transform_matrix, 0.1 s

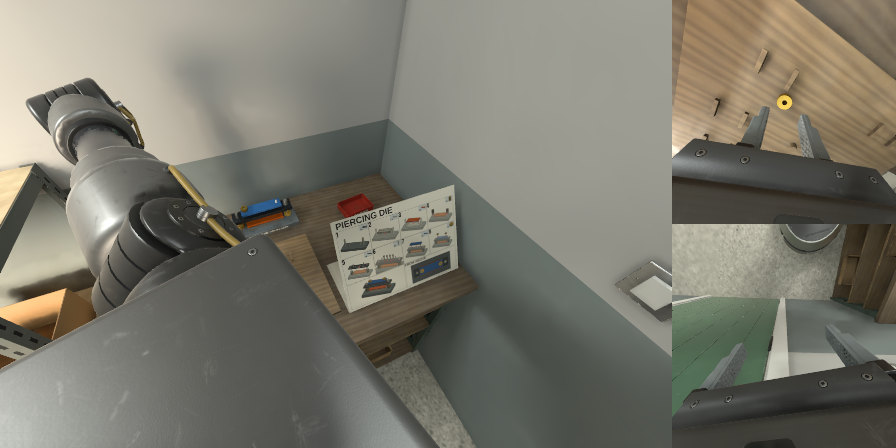R 512 -341 438, 0 0 -100, 0 100 0, 110. L 71 624 78, 0 -1 -100, 100 3 0, 41. Base. Head 52 48. Camera 99 62 802, 42 53 -74, 78 -62 0
right matrix: -1.000 0.000 -0.001 0.512 0.000 1.000 0.000 -0.341 0.001 0.000 -1.000 0.438; gripper: 0.110
left matrix: -0.030 1.000 0.004 0.071 0.999 0.030 -0.010 0.624 -0.011 0.004 -1.000 0.078; gripper: 0.041
base: 0.000 0.000 0.000
head: 0.901 0.834

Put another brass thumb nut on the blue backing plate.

left matrix: -0.030 1.000 0.004 0.070 0.999 0.030 -0.010 0.627 -0.011 0.004 -1.000 0.070
